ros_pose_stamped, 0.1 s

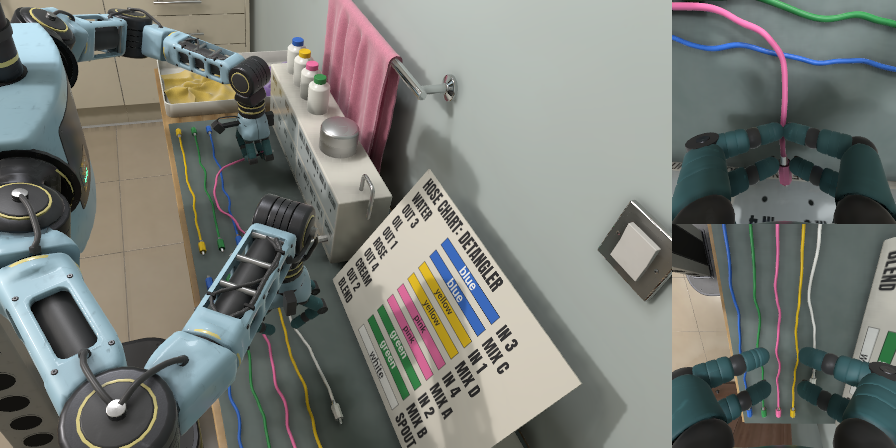R 369 -274 904, 0 0 -100, 100 0 0, 24, tips 19 -20 109, 19 20 109, -19 20 109, -19 -20 109. L 451 240 828, 4 0 -100, -9 100 0, 0, tips 19 6 110, 19 -8 110, -19 -12 109, -19 13 109. Base. Camera 224 -723 1590, 31 65 -69, 93 -34 10
right_pose: {position: {x: 0.3686, y: -0.2743, z: 0.9039}, orientation: {x: 0.708, y: 0.706, z: 0.000, w: 0.002}}
right_gripper: {position: 0.0240}
right_thumb: {thumb_x: 0.0186, thumb_y: -0.0200, thumb_z: 0.1090}
right_index: {index_x: 0.0186, index_y: 0.0203, index_z: 0.1093}
right_middle: {middle_x: -0.0186, middle_y: 0.0203, middle_z: 0.1089}
right_ring: {ring_x: -0.0186, ring_y: -0.0203, ring_z: 0.1093}
left_pose: {position: {x: 0.4510, y: 0.2404, z: 0.8282}, orientation: {x: -0.044, y: 0.999, z: 0.000, w: 0.019}}
left_gripper: {position: 0.0000}
left_thumb: {thumb_x: 0.0186, thumb_y: 0.0062, thumb_z: 0.1103}
left_index: {index_x: 0.0186, index_y: -0.0080, index_z: 0.1103}
left_middle: {middle_x: -0.0186, middle_y: -0.0120, middle_z: 0.1088}
left_ring: {ring_x: -0.0186, ring_y: 0.0129, ring_z: 0.1088}
base: {forward: 0.0000, left: 0.0000, turn_left: 0.000}

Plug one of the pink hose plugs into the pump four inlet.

right_pose: {position: {x: 0.3660, y: -0.2684, z: 0.9053}, orientation: {x: 0.707, y: 0.707, z: 0.000, w: 0.001}}
right_thumb: {thumb_x: 0.0186, thumb_y: -0.0204, thumb_z: 0.1090}
right_index: {index_x: 0.0186, index_y: 0.0208, index_z: 0.1088}
right_middle: {middle_x: -0.0186, middle_y: 0.0206, middle_z: 0.1088}
right_ring: {ring_x: -0.0186, ring_y: -0.0209, ring_z: 0.1086}
left_pose: {position: {x: 0.4588, y: 0.2327, z: 0.8245}, orientation: {x: -0.006, y: 1.000, z: 0.000, w: 0.021}}
left_thumb: {thumb_x: 0.0186, thumb_y: 0.0021, thumb_z: 0.1073}
left_index: {index_x: 0.0186, index_y: -0.0024, index_z: 0.1062}
left_middle: {middle_x: -0.0186, middle_y: -0.0079, middle_z: 0.1069}
left_ring: {ring_x: -0.0186, ring_y: 0.0089, ring_z: 0.1072}
base: {forward: -0.0002, left: -0.0002, turn_left: 0.000}
